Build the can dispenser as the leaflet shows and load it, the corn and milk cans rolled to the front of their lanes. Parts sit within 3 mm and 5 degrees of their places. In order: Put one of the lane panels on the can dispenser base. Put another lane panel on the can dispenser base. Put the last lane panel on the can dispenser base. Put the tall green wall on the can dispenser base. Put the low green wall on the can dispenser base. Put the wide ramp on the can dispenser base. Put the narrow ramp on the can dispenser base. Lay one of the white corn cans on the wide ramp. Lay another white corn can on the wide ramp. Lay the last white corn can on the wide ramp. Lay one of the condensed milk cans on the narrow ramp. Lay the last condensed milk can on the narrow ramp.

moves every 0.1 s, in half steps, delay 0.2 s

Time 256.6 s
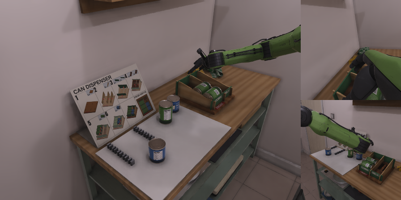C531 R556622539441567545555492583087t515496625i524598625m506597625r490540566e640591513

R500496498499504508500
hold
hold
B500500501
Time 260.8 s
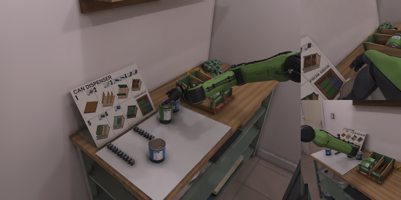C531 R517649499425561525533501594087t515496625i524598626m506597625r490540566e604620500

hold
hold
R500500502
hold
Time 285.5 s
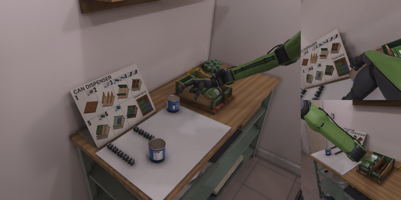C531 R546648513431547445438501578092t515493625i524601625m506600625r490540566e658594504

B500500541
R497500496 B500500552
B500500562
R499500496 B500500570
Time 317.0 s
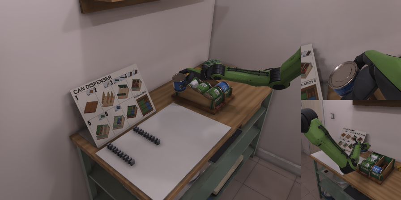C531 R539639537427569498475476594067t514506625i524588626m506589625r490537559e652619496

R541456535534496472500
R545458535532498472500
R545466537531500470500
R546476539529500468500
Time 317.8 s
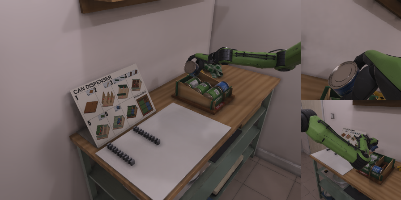C531 R557628554461587530457454577067t514506625i524588626m506588625r490537559e661604509

R558508542522502462500
R559512544520502462500
R563514546519502460500
R563514546517500460500
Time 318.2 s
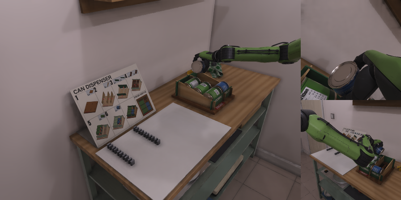C531 R570630564486588545444455570067t515506625i524588626m506588625r490537559e665597514

R551510538515500469500
R537508526508500478500
R518502511504502487500
R506500501
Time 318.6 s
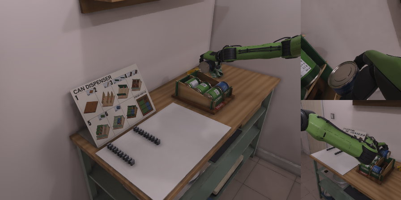C531 R582633573508583555434463565067t516506625i524588626m506588625r490537559e668591516

R499498496500500500500
hold
R500496498
hold
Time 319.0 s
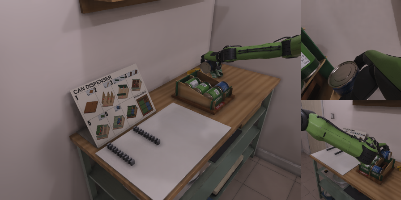C531 R584634574511582556433465565067t516506625i524588626m506588625r490537559e669590516

hold
R499496496
hold
R499496496
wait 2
R492490499502498498500
R487484498504498497500
R489488498502498498500
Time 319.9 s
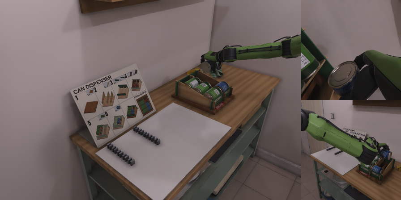C531 R584634574511582556433465565067t516506625i524588626m506588625r490537559e668591516

hold
hold
hold
R502496500
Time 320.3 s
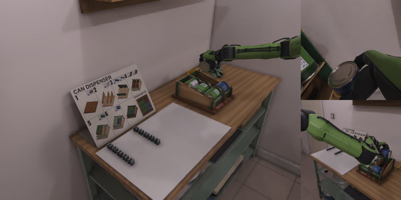C531 R582632574512581557432465564067t516506625i524588626m506588625r490537559e667592516

R502496500
R502496500
hold
hold
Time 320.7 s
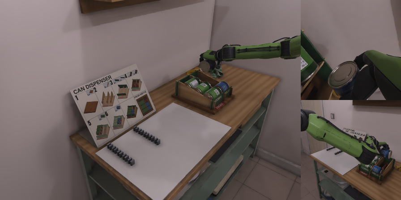C531 R582632575511581557432465564067t516506625i524588626m506588625r490537559e667591516

hold
R500500498
R500510498e502514502
R499526496e500526500
R499540496e500540498
R500548498e500548498
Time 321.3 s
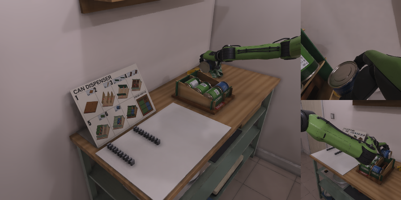C531 R582634575511581557432465564067t516506625i524588626m506588625r490537559e667592516

R500546498e500548500
R499544496e500546500
R499542496e500546500
R500544498e500546500
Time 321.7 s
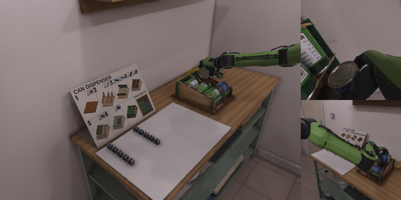C531 R582644575512582557432465564067t516506625i524588626m506588625r490537559e667602516

R500542498e500544500
R498544498e500546500
R499542496e500544500
R499536496e500540502
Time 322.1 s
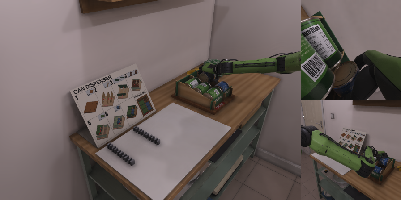C531 R583654575511582557432465564067t516506625i524588626m506588625r490537559e668611516

R500526498e501532504
Re500518502
R500500498e500504502
Re500502502
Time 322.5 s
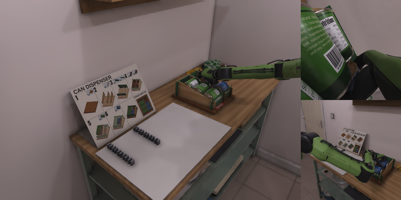C531 R582662575511581557432465564067t516506625i524588626m506588625r490537559e668620516

hold
hold
R500500498t502538493i499480498m499481496
Rt500516499i499492500m500492499
Rt500499500i500501500m500501500
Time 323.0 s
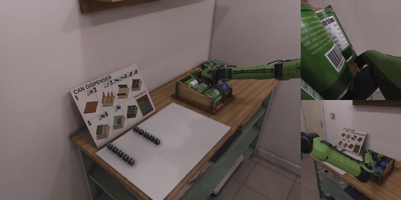C531 R582662575512581557432465564067t516506625i524588626m506588625r490537559e667621516

R500498498t500499500i500502500m500502500
Rt500498500i500503500m500503500
Rt500498500i500504500m500504500
Rt499496500i500505500m500504500r500501503
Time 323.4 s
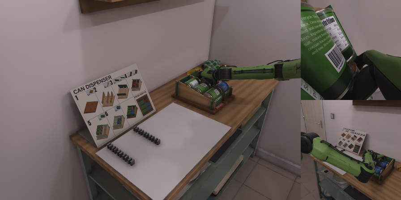C531 R582662575511581557432465564072t516503625i524589626m506589625r490537559e667621516

Ri500502500m500502500r500501504
R500500500t499499500r500502505
Rt499501500r500502504
hold
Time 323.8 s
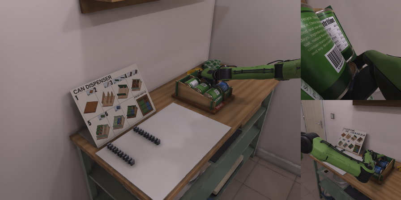C531 R582662575511581557432465564080t516498625i524594626m506594625r490538562e667621516

Rr500501502
Rt500501500
hold
R500500500t500501500
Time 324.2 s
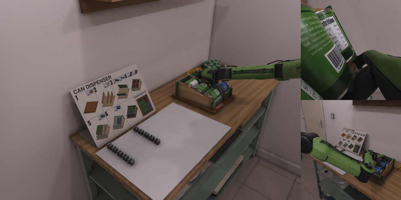C531 R582662575511581557432465564079t515499624i524593626m506593625r490540566e667621516

hold
Rt500501500
hold
R500500502t500501500
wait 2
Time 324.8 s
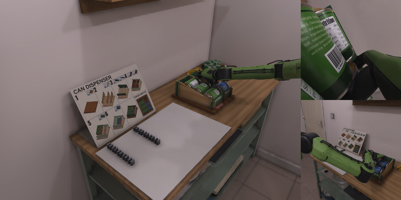C531 R582662575512581557432465564078t515500624i524593626m506593625r490540566e667621516

hold
R500494500
R500480500e500482502
R500466500e500466502
R500452500e500452502
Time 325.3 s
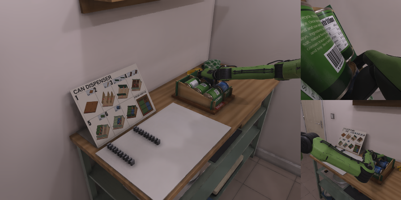C531 R582661575512581557432465564078t515500624i524593626m506593625r490540566e667619516

R500444498e503448504
R500438500500500500500e503444506
R500446500e503448504
R502454500e500454502
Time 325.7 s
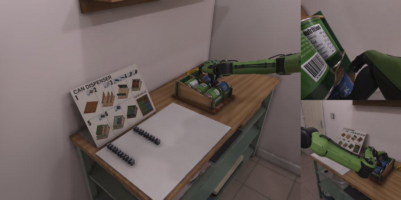C531 R582650575511581558432464564078t515500624i524593626m506593625r490540566e667608517

R502456500e500456500
R500452500e500454502
R500456500e500456500
R500466500e499464496
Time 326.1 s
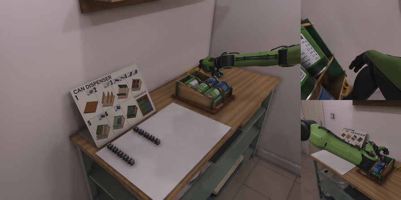C531 R582640575511581558432464564078t515500624i524593626m506593625r490540566e668598517

R500484500
hold
hold
hold
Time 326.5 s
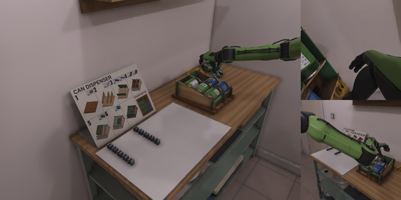C531 R582634575511581557432465564078t515500624i524593626m506593625r490540566e667593516

hold
hold
hold
hold
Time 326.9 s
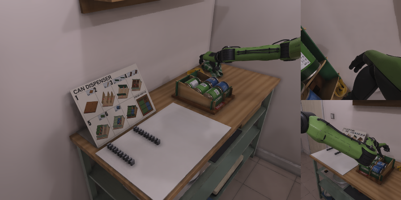C531 R582635575511581557432465564078t515500624i524593626m506593625r490540566e667594516

hold
hold
hold
hold
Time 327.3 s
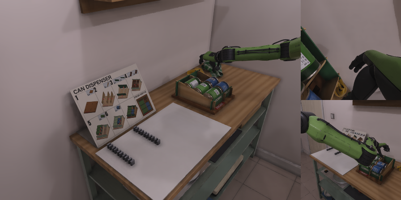C531 R582634575511581557432465564078t515500624i524593626m506593625r490540566e667594516

hold
